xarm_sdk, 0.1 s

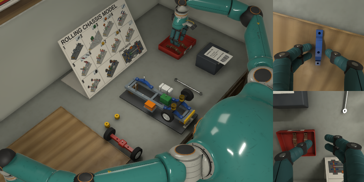R 547 -329 142, 0 0 -100, -8 100 0, 27, tips 0 -23 145, 12 21 147, -12 22 147. L 508 617 28, 0 0 -100, 98 22 0, 29, tips 0 23 145, 12 -23 146, -12 -22 146. Base. Camera -257 808 1315, 46 -49 -74, -73 -68 -1
right.set_servo_cartesian([546.7, -329.2, 141.8, 180.0, -0.2, -175.4])
right.set_gripper_position(182)
right.move_thumb(0.0, -22.6, 145.4)
right.move_index(11.5, 21.4, 146.7)
right.move_middle(-11.5, 21.5, 146.5)
left.set_servo_cartesian([507.8, 616.9, 28.1, -179.8, 0.2, 102.5])
left.set_gripper_position(195)
left.move_thumb(0.0, 23.5, 145.3)
left.move_index(11.5, -22.8, 146.3)
left.move_middle(-11.5, -22.2, 146.3)
base.move(0.0, 0.0, 0.0)

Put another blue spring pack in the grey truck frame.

right.set_servo_cartesian([546.7, -329.2, 141.9, 180.0, -0.2, -175.4])
right.set_gripper_position(183)
right.move_thumb(0.0, -22.0, 145.4)
right.move_index(11.5, 21.6, 146.7)
right.move_middle(-11.5, 21.6, 146.5)
left.set_servo_cartesian([508.0, 617.1, 28.2, -179.9, 0.2, 102.5])
left.set_gripper_position(184)
left.move_thumb(0.0, 21.0, 145.3)
left.move_index(11.5, -20.9, 146.3)
left.move_middle(-11.5, -20.2, 146.3)
base.move(-0.1, 0.1, 0.0)
